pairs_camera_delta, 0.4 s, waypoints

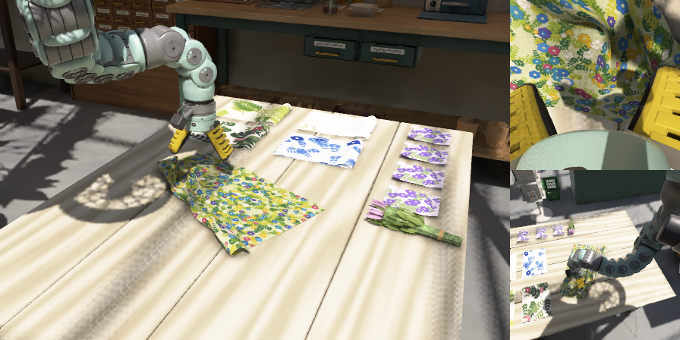R -119 -36 1109, -2 89 45, -97 -13 23, 80. Camera 513, 2 -90 -44

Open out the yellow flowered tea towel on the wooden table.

position x=-11 y=+6 z=+8 rotation rx=+0.0 ry=+0.1 rz=+0.2 grip=-28
